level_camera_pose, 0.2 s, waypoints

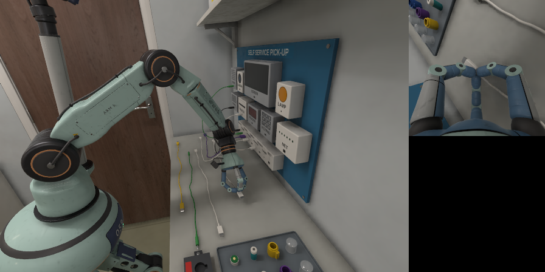R 83 499 556, 13 78 -61, -18 63 76, 4, tips 0 -11 131, 9 4 132, -9 4 132. Base. Camera 539, -4 42 91, 100 9 0
R521625389513578439482563576004t500500500i500500500m500500500 B500500500

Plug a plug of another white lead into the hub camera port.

R519620392520579442471561574000t500501499i495498497m505498497
